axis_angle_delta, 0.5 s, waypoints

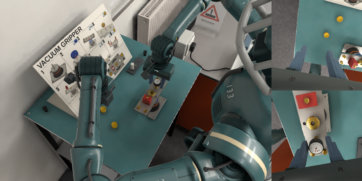R 383 -16 117, 0 0 -100, 99 17 0, 39. L 434 251 220, 0 0 -100, 9 -100 0, 44. Base. Camera 121 498 892, 33 -46 -82, -81 -59 1

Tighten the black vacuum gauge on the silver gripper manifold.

right position: -0.1 -0.1 0.0; rotation: 0.00 0.00 1.00 11.6
left position: 0.0 0.0 0.0
base: 0.0 0.0 0.0
